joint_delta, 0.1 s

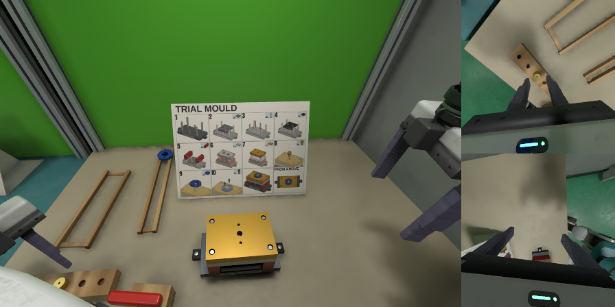R joints 111 38 -96 97 -72 95 -41, 461 -170 221, 0 0 -100, -99 -16 0, 128. L joints 83 137 -94 140 -81 81 87, 134 421 77, -1 -20 -98, 100 -7 0, 44. Torso joints 381. Base. Camera 149 32 510, 71 29 -64, 38 -93 0

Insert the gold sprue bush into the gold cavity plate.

L500500500500500500500498
